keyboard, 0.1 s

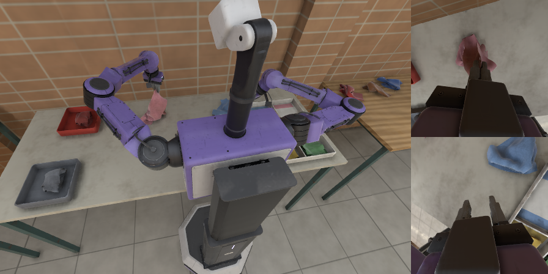R 217 653 795, -48 86 15, 68 25 69, 44. L -256 649 906, -1 97 25, 98 7 -20, 6. Base. Camera 1667, 2 76 65, 100 -3 0

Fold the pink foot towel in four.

R> a3 i1 q1 j1 L> r16 s3 i1 x5
